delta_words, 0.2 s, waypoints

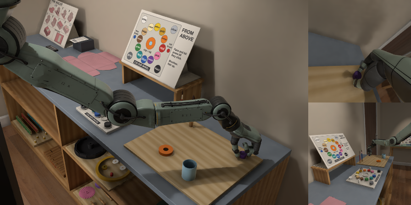R 368 797 956, 4 100 1, 100 -4 5, 14, tips 19 33 149, 20 79 151, 8 53 89, -13 48 80. Base. Camera 831, 1 51 86, 100 -2 0

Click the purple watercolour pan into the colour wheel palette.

R up 13 close 14t501513496i502485496m500500496r500500496
